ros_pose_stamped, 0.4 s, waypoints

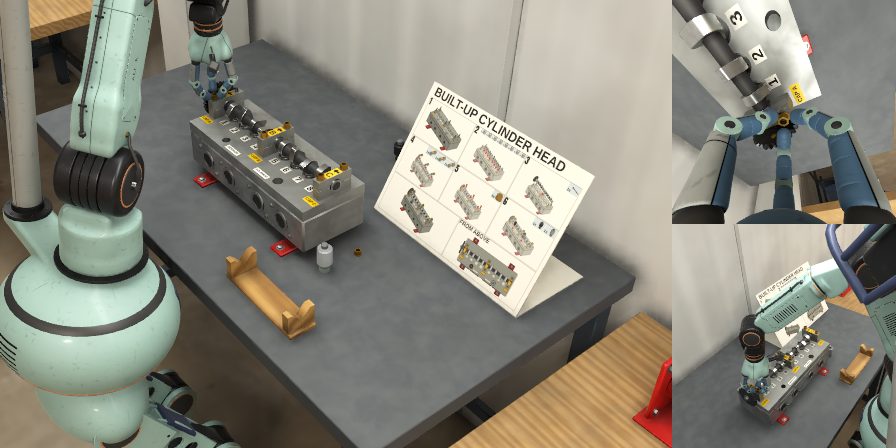R 363 275 1013, 3 5 -100, -55 83 3, 18, tips 0 -17 147, 14 8 147, -15 8 146. Base. Camera -476 -1208 1988, 49 61 -62, 79 -62 1
pose: {position: {x: 0.3626, y: 0.2753, z: 1.0131}, orientation: {x: -0.288, y: 0.957, z: 0.022, w: 0.021}}
gripper: {position: 0.0175}
thumb: {thumb_x: 0.0000, thumb_y: -0.0167, thumb_z: 0.1472}
index: {index_x: 0.0144, index_y: 0.0084, index_z: 0.1467}
middle: {middle_x: -0.0148, middle_y: 0.0083, middle_z: 0.1464}
base: {forward: 0.0000, left: 0.0000, turn_left: 0.000}

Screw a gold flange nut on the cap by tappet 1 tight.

pose: {position: {x: 0.3627, y: 0.2752, z: 1.0100}, orientation: {x: -0.570, y: 0.821, z: 0.012, w: 0.026}}
gripper: {position: 0.0000}
thumb: {thumb_x: 0.0000, thumb_y: -0.0118, thumb_z: 0.1465}
index: {index_x: 0.0082, index_y: 0.0044, index_z: 0.1468}
middle: {middle_x: -0.0096, middle_y: 0.0057, middle_z: 0.1465}
